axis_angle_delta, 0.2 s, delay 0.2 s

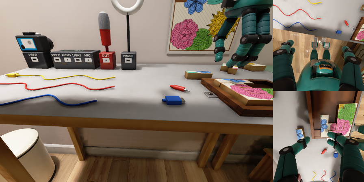R 446 -248 859, 0 0 -100, -99 12 0, 46, tips 0 -31 145, 12 32 146, -12 32 146. L 368 49 1020, 0 0 -100, 0 -100 0, 126, tips 0 75 145, 12 -74 147, -12 -74 147. Base. Camera 183 -6 909, 89 -6 -45, -7 -100 0

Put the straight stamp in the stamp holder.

right position: 5.9 2.8 -0.3; rotation: -0.23 -0.97 -0.02 0.3; gripper: 4.0; thumb: 0.0 0.4 0.0; index: 0.0 -0.4 0.0; middle: 0.0 -0.4 0.0
left position: 0.0 0.0 0.0; rotation: -0.91 0.40 -0.09 0.1
base: 0.0 0.0 0.0
